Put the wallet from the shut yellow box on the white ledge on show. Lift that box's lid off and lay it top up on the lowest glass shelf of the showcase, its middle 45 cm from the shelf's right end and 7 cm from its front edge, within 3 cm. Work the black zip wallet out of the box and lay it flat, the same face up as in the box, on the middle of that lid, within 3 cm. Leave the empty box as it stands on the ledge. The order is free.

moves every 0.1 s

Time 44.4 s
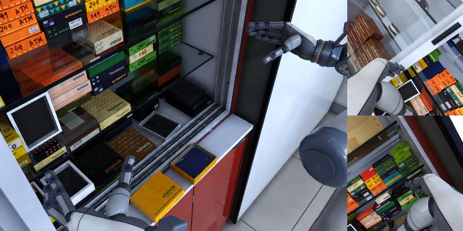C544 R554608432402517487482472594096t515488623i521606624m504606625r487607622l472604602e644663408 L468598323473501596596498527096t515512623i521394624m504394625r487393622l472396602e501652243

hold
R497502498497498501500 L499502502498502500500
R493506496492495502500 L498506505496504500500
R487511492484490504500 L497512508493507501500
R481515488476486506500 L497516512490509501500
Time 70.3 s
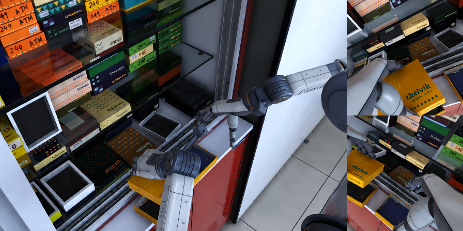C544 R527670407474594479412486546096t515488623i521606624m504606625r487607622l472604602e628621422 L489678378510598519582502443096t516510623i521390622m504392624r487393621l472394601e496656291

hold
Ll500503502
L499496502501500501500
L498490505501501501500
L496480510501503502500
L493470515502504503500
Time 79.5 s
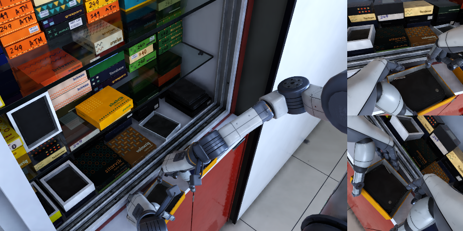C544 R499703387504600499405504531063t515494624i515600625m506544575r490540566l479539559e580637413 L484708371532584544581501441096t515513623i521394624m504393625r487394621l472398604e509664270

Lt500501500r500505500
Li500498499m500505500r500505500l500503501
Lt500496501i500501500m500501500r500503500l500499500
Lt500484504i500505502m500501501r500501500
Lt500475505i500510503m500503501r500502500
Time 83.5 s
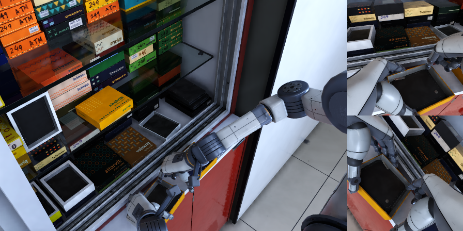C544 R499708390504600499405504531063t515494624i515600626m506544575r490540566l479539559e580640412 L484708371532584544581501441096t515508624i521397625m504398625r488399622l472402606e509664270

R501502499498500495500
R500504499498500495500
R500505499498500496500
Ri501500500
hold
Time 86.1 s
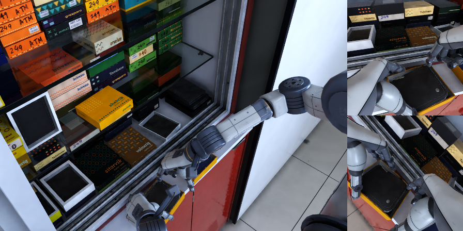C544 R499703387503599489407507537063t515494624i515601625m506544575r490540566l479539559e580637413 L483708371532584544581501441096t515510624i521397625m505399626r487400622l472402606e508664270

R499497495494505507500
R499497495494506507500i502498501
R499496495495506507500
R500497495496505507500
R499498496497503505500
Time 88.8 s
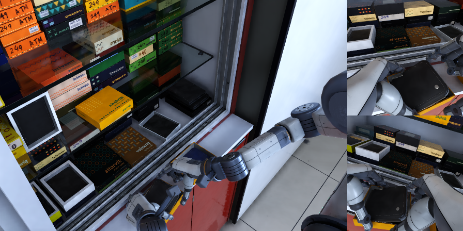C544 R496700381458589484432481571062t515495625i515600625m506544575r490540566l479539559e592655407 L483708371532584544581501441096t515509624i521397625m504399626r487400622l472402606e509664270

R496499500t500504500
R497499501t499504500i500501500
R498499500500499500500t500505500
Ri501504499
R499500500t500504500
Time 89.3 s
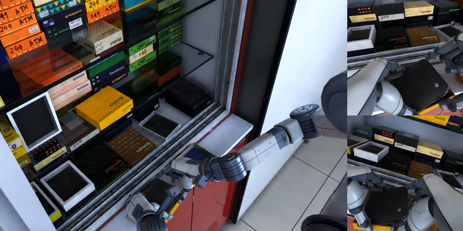C544 R495700382457589485433480572054t515503625i514601625m506544575r490540566l479539559e592655406 L483708371532584544581501441096t515509624i521397625m504399626r487400622l472402606e509664270

Rt500504500
Rt500504500
Rt500504500
Rt500504500
R499498499t500499500i501499500
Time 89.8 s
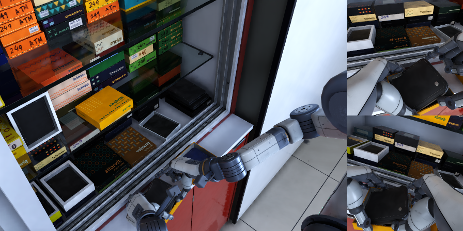C544 R495700382457589484433480572050t515508624i514602625m506544575r490540566l479539559e592655406 L483708371532584544581501441096t515509624i521397625m504399626r487400622l472402606e509664270

R499495498500499499500t501504500i501493502m500500499r500500499
R498493497t501506500i501492502m500500497r500500497l500501498
R498494495500499501500t500508500i500495501l501500497
R498494494501498501500m500500497r500500497l501500497
R498493493501498501500i501497501m500500497l500501498
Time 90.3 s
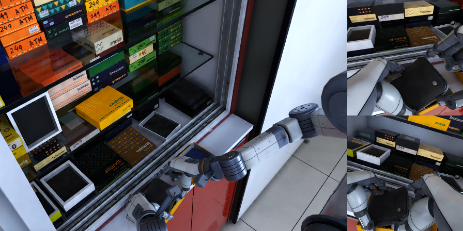C544 R494697380457589485432479570049t515507625i514598626m506544572r490540563l479539557e590655406 L484708371532584544581501441096t515509624i521397625m504399626r487400622l472402606e509664270

R497493493501499501500m500500497r500501498
R497494493501499501500l500501499
R497495494501499501500
R497496495501499500500 Lt499484503i500507502m500506501r501503501
R497498496501499500500t503504500i500495501r499501499 Lt500495501i500502500m500502500r500501500
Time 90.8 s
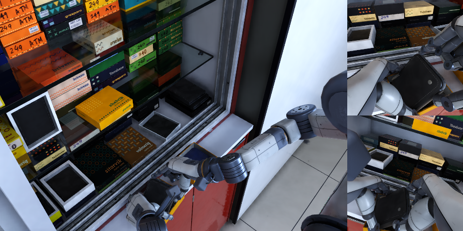C544 R493693377455588486432476569047t513509625i515600626m506544569r491541561l479540555e588655405 L483708371532584544581501441096t515509624i521397625m504398626r487399622l472402606e508664270

R498499496 L500500501t500501500i500499500m500499500r500499500l500499500
Lt500502499i500497499m500497500r500497500l500497499
L501499501t500499500i500500501m501500500r500499500l500499500
R500501499t504506500 L501495501504500499500t501500500i500499500m500498500r500499500l500499499
L501490501508499498500t501504499i500496498m500496499r500495499l500496498
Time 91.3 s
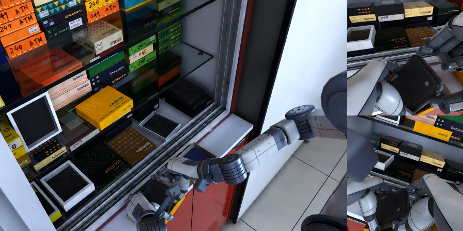C544 R492693376455588487431475568048t515508625i514598626m506544569r490541561l479540555e588655405 L484707371532583546581501441096t514512623i521395624m504396626r487397622l472401605e508664270

L502488502512499497500i500496499m500495499l500493496
L503489502514499497500t501502499m500497499r500496499l500492495
Rt499507500 L502493501514499497500
Rt498505500i500499500m500500499 L503495502514499497500t500499500i500501500
Rt498504500i500498500r500500499l500500499 L503496503513499497500
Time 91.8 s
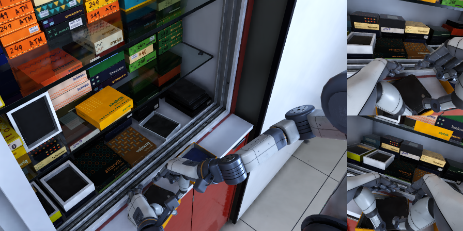C544 R492693376455588486431476568037t516515625i515590628m506544568r490541561l479540555e588655405 L485702373535567565582512444096t515516621i521392623m504392624r487392621l473396602e510663265

Rt499502500i500507498m500500506r500499505l500499505 L503496502511499497500
Rt500502500i500509497 L500498501506499498500
Rt500502500m500500505 L500499500
Rt500502500i500506498
Rt500503500i500505498
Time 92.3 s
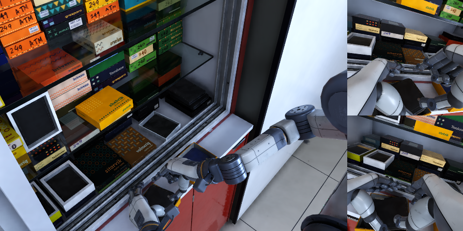C544 R492693376455588486431476568035t515519625i515593627m506544574r490540566l478539560e588655405 L486700374536559572583515446096t515515622i521392623m504392624r487392621l473396602e509662264

Rt500503500i500507498
Ri500509498
Rt500503500
hold
Rt500502500
Rt500502500
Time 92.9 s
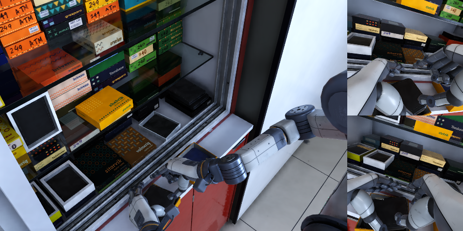C544 R492693376455588486431476569034t515524625i515601625m506544574r490540566l478539560e588655405 L486700374536559572583515446096t515515622i521392623m504392624r487392621l473396602e509662264

Rt500502500
hold
Rt500501500
Rt500501500
Rt500498500
Rt500502499i500495501m500500499l501500499
Rt500499500i500498500m499500500l501500500
Rt500501500i500498500m499500500
Ri500502499m500500501
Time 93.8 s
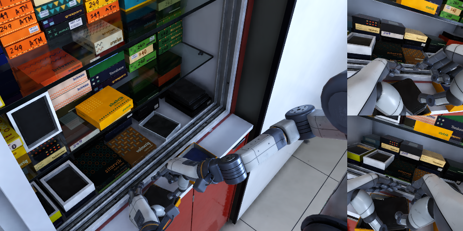C544 R492693376455588486431476568029t515525624i515594627m506544574r490540566l479539560e588655405 L486700374536559572583515446096t515515622i521392623m504392624r487392621l473395602e509662264

hold
Rt500501500
Rt500502500i500504498
Ri500509498
Rt500502500
Rt500502500
Rt500502500
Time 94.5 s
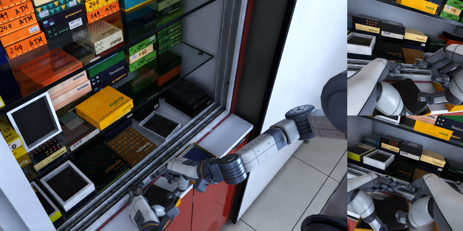C544 R492693376455588486431476568029t515528624i515601625m506544575r490540566l479539560e588655405 L486700374536559572583515446096t515515622i521392623m504392624r487392621l472395602e509662264

Rt500502500
Rt500502500
Rt500502500
hold
Rt500501500
Rt500501500
Rt500498500i500499500 Ll499499499
Rt500503499i500494502m500500498r500500499l500500499
Rt500499500i500499500m500500499r500500501l500499500
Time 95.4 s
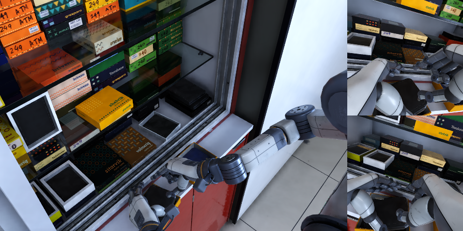C544 R492693376455588486431476568024t515531624i515597626m506544574r490540566l479539560e588655405 L486700374536559572583515446096t515515622i521392623m504392624r487392621l472396602e509662264

Rt500501500i500500499 Ll499497498
Ri500500499m500500501r500500501
Ri500497499
Ri500496500l500501500
Rt500501500i500495500
Rt500496500i500495500 Ll500497498
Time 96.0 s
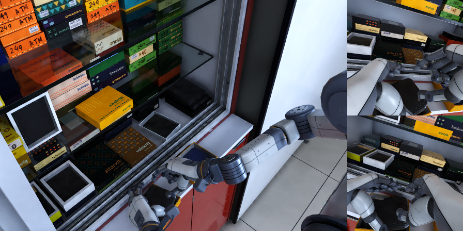C544 R492693376455588486431476568021t515532624i515592625m506544574r490540566l478539560e588655405 L486700374536559572583515446096t515515622i521392623m504392624r487392621l472396602e509662264

Ri500495500
Ri500495500
Rt500497500i500495500
Ri500495500
Rt500498500i500495500
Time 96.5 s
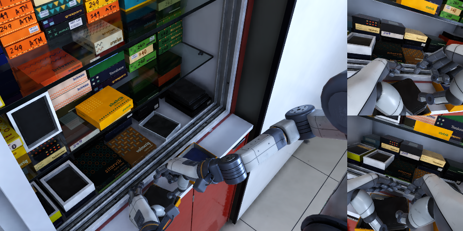C544 R492693376455588486431476568022t515527624i515584625m506544574r490540567l478539560e588655405 L486700374536559572583515446096t515515622i521392623m504392624r487392621l472395602e509662264

Rt500498500i500495500
Rt500498500i500495500
Rt500498500i500495500
Ri499495500
Rt500498500i499495500
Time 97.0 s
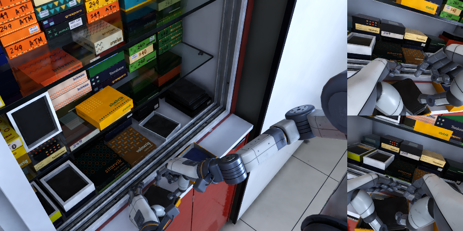C544 R492693376455588486431476568021t515524624i515576625m506544574r490540567l478539560e588655405 L486700374536559572583515446096t515515622i521392623m504392624r487392621l472395601e509662264

Ri500495500
Ri500495500
Rt500499500i500494500
Ri500495500 Ll500499499
Ri500494500
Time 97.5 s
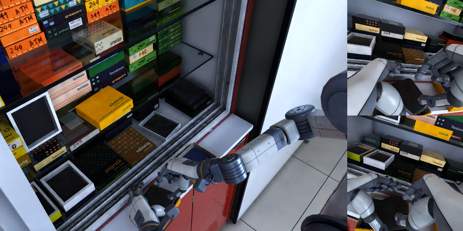C544 R492693376455588486431476568019t515522624i515569626m506544574r490540567l478539560e588655405 L486700374536559572583515446096t515515622i521392623m504392624r487392621l472395602e509662264

Ri500494500 Lt500499500
Ri500494500 Ll499497498
Ri500494500
Ri501494500
Ri501494500
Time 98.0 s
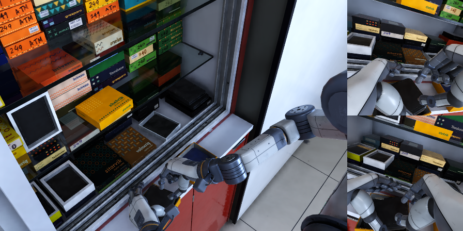C544 R492693376455588486431476568014t515522624i516559626m506544574r490540567l478539560e588655405 L486700374536559572583515446096t515514622i521392623m504392624r487392621l473396602e509662264

Ri501494500
Ri500494500
Rt500504500i500496499r500500499
Rt501511499i502491497m500500498r500500498l501500498
Rt500506500i500498500m500499500r500500499l501500500
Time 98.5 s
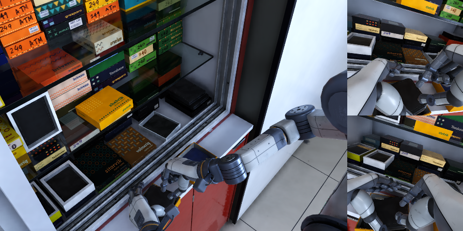C544 R492693376455588486431476568005t515526624i517550625m506544574r490540566l478539559e588655405 L486700374536559572583515446096t515514622i521392623m504392624r487392621l472396602e509662264

Rt500505500m500500501r500500501
Rt500504501m500500501r500500501
hold
Rt500503500i500502500
R500499502499497498500t500490500i498520501 L499500497501498499500
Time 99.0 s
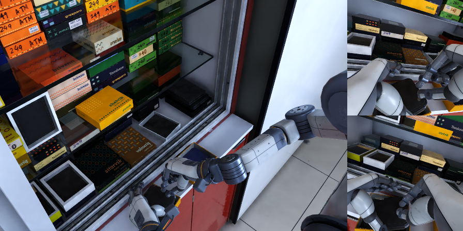C544 R492693376455588486431476568000t515533625i517551625m506544574r490540566l479539560e588655405 L486700374536559572583515446096t515514622i521392623m504392624r487392621l472395602e509662264

R501499504497493496500t500477500i498534501 L496499493502496497500
R501498506495490494500t500467500i499533501e503482515 L495499491502495496500
R501499507494488493500t500468499i500533498e501479516 L495499490501495496500
R498504506494488493500t500478498i500522497e498481512 L497499493501496497500
R494511505494489493500t500487498i500515497 L498500497
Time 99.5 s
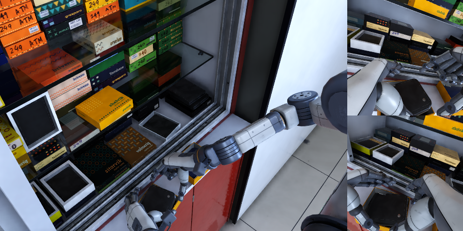C544 R493694378469591472418490556063t515494624i515599625m506544574r490540566l479539560e588647412 L484699370534555576588511453096t515514622i521392623m504392624r487392621l472395602e513662260

R491515505494489493500
R491516504495490494500
R493513503496493496500
R496511502498496498500
R499511501
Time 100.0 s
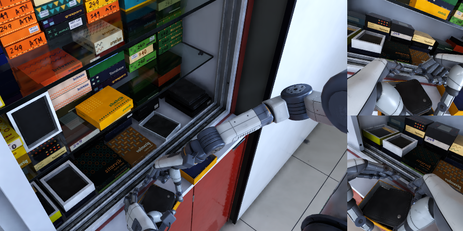C544 R489701380483591461410502543072t515488623i515606624m506544574r490540566l479539560e583642412 L483699369534555577588511454096t515514622i521392623m504392624r487392621l472395602e513662260

R500510500
R501507500
R500503500
hold
hold
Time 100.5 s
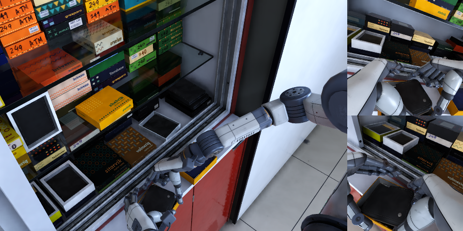C544 R489704380483591461410502543072t515488623i515606624m506544574r490540566l479539560e582644411 L483699370534555577588511454096t515514622i521392623m504392624r487392621l472395601e513662260

R499501502
R499502505501499501500t500509501i500495501 Ll500499499
R499501504
Rt500508501i500494501
Rt500506500i500492501 Ll499497498
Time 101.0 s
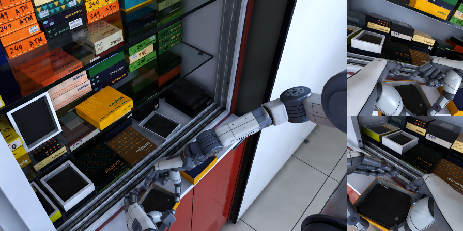C544 R489705381483591462409501542060t515497624i515600625m506544574r490540566l479539560e583644411 L483699369534555577588511454096t515514622i521392623m504392624r487392621l473396603e513662260

Rt500506500
Rt500505500i500494500
Rt500500501i500495500
Rt500503500i500499500
Rt500510500i500493501m500500499r500500499l500500499
Rt500517500i500487501m500500497r500500497l500500497
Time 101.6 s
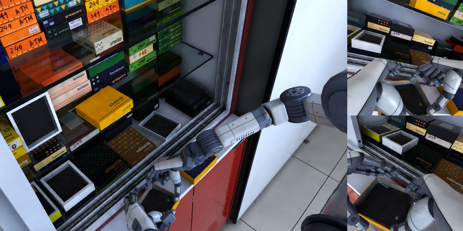C544 R489705381483591462409501542053t515500624i515593625m506544574r490540566l479539560e583644411 L483699369534555577588511454096t515514622i521392623m504392624r487392621l472396602e513662260

Rt501521500i501481501
Rm500500497r500500497l501500497
Rm500500497r500500497
Rm500500497l501501498
Rm500500497r500500497l500500498
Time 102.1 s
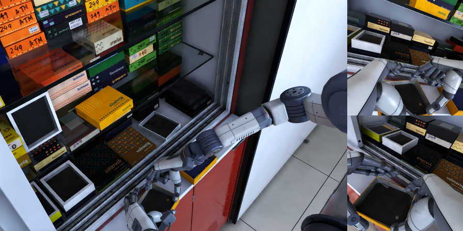C544 R489705381483591462409501542051t515502624i515593626m506544569r490540561l479540555e583644411 L483699369534555577588511454096t515514622i521392623m504392624r487392621l472395602e513662260

R500499500l500500498
R500493499t500513501i500488501m500499500r500501500l501500500
R502487499502500499500t500501501i500498501m500500504r500500502l501499502
R506490497508499495500t500492500i500505500m500500506r500501505l500499505
R509497494513498492500t500491499i500507499m500501505
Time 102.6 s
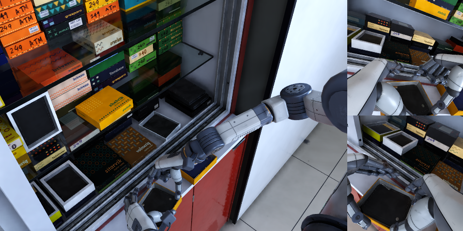C544 R491701380488594469409502541056t515498625i515596626m506543572r490541563l479539557e582642412 L484699370534555577588511453096t515514622i521392623m504392624r487392621l472395602e513662260

R511501492515498491500t500492499m500500503r500501503e487491498
R511502493514498491500t500497500i500502500r500500502l500500501
R511502493514498491500l500500501
R511503493514498491500r500499501 Lt500505497i500495497m500495497r500495497l500494496
R508506497510499494500 L500499501498501501500
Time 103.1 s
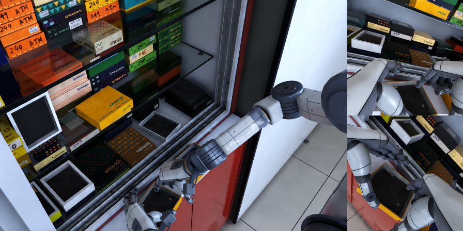C544 R497702378503600495408505539063t515493625i515600626m506543574r490540566l479539560e575638409 L483700369534555576588511453096t515517620i521390621m504389623r487389619l472392600e513662260

R506510501505499497500 L500499501495503502500t500504498l500496497
R506508504 L499498503491505504500l500498499
R507504506500500499500 L499498504488507505500
R508502506 L499498505486508505500
R509501507 L498499504485508505500
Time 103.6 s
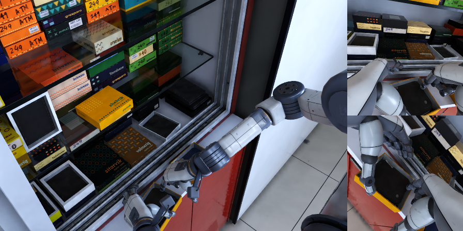C544 R501705381505600498408506539063t515494625i515600626m506543574r490540566l479539560e577639410 L483699371537572559581507442096t515519619i521387620m504387622r487387618l472390598e509661264

R509500506 L498499504486508506500
R509500506 L499498504488508505500
R508500506 L500498503490506504500
R508500506 L500499502493504503500
R505500503
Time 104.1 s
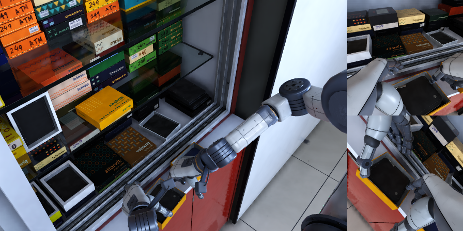C544 R506705384505600498408506539063t515494625i515600626m506543574r490540566l479539560e581639413 L483699372536584541574501433096t515519619i521387620m504387621r487387618l472390599e502658270

Ri500500499
R500500500
hold
R499499500i499501500 L500501500
R495497501500499500500 L501506500500498500500
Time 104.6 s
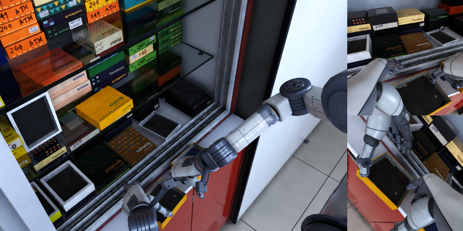C544 R505705384506600498408506539063t515494625i515600625m506543574r490540566l479539560e582639413 L483700372536584541574501433096t515519619i521387620m504387621r487387618l472390599e502658270

R490495502500497500500e493493500 L503512499500497500500
R487496504e491493499 L503515499500497500500e505505499
R488499505 L502515499
R492500503 L501513500500499500500
Ri501500500 L500510500
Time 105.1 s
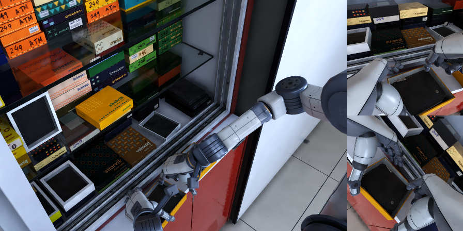C544 R500704386506600498407506537063t515494625i514600625m506543574r490540566l479539560e578637412 L484707371535584542577501436096t515519619i521387620m504387621r487387618l472390599e505661270

L500507500
hold
hold
Lt500496503i500504503m500505503r500505503l500508505
hold
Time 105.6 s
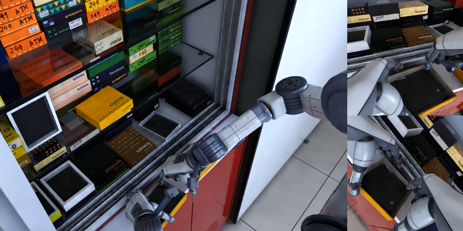C544 R500704386506600498407506537063t515494625i515600625m506543574r490540566l479539560e578637412 L484708371535584542577501436096t515518621i521388621m504389623r487389620l473396602e505661271

Lt500494503i500506504m500505503r500505503
Lt500492503i500508503m500505502r500506501l499505503
Lt500497501m500506501r500506501l499505502
Lm500505500r500505500l500504502
Li500499500m500504500r500505500
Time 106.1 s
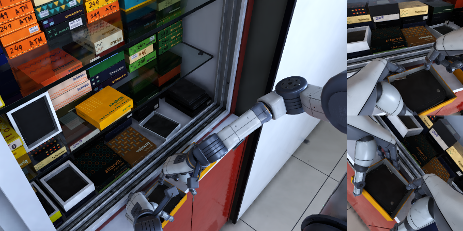C544 R500704386506600498407506537063t515494625i515600625m506543574r490540566l479539560e578637412 L484708372534584542577501436096t515514622i521397625m504398625r487398622l472405607e505661271

Lm500505500r500505500l500509502
Lm500505500r500505500l500503501
Lt500497501i500501500m499500500r500501500l500494498
Lt500488503i500505501m500501500r500502500l500490496
Lt500479504i500508502m500504500r500503501l500495498
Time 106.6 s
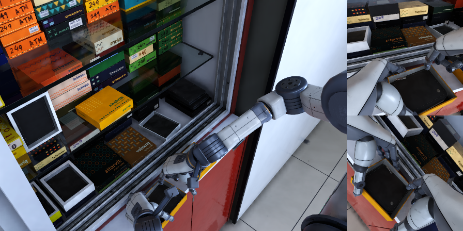C544 R500704386506600498407506537063t515494625i515600625m506543574r490540566l479539560e578637412 L484708371534584542577501436096t515513623i521398625m504400625r487401621l472402606e505661271

R501503500 Lt500473505i500510503m500506501r500504501
R501506499 Lm500506501
R501507499 Lt499473505i500514502m500510500l500504502
R501505497 Lt499474504
R502503495
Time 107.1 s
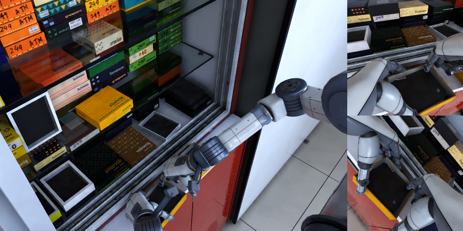C544 R501706385505600498407505537064t515494625i515601625m506543574r490540566l479539560e578638412 L484708371535584542577500436095t516511624i521400626m504401625r487401622l472405607e505661271

R502503493
R502502491i500498501
R503502490 L500500500
R504502493i501496502
R505501496i502494502
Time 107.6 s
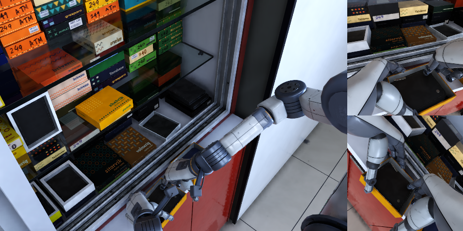C544 R502706382505600498407505537064t515494625i514602625m506543574r490540566l479539560e578639411 L484708371535584542577500436095t516511624i521400626m504401625r487402622l472406607e505661271

R504498499 Lt497474504r501504500
R502496502i502495501
R499497507
R497498512500500500500
R496500513i499505499
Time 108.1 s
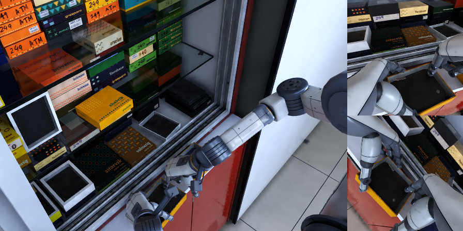C544 R502705385505600498407506537059t515494625i516592627m506543574r490540566l479539560e579638412 L484708371535584542577500436095t515511623i521400626m504401625r488402621l472406607e505661270

R496501512i499507498
R498503508
R500504505i499505499
R500505502499500498500i499506498
R500506501498500496500i499506498
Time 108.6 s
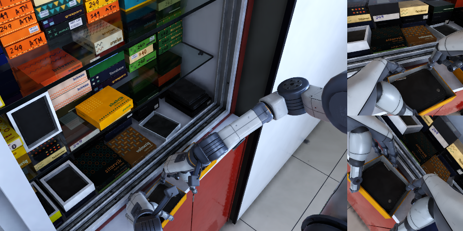C544 R501706388506600497407507536062t515494625i515598626m506543574r490540566l479539560e580638412 L484708371535584542577500436095t516511624i521400626m504401625r487402621l472406607e505661271

R500507500498500495500
R501510500499500495500
R501512501499501495500i501504499e493500496
R502514501 Lt496475504i500512502m501510501r500505501
Ri502506499
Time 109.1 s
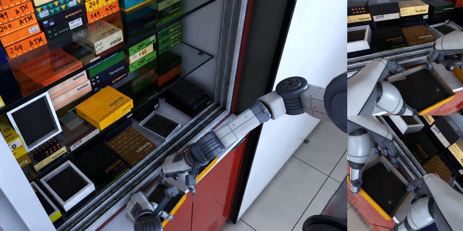C544 R500706388507600496407508536061t515494625i514597626m506543574r490540566l479539560e578637412 L484708371535584542577500436094t516510624i520400625m504401625r487402622l472406607e505661271

Ri502507498
R504514501i502507498
Ri502507498 Lt495477503i501513502
R503513501
R502508501i503506499
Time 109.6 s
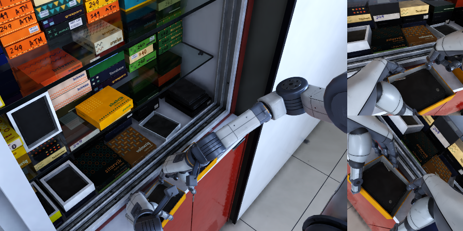C544 R500706388507600496407508536063t515494625i514599625m506543574r490540566l479539560e578637412 L484708371535584542577500436093t516509624i520400625m504401626r487402622l472406607e505661271

R501503500i503507499
R501502498
R501502495 Lt494477503m502510500
R501503493i501502499
R501503492
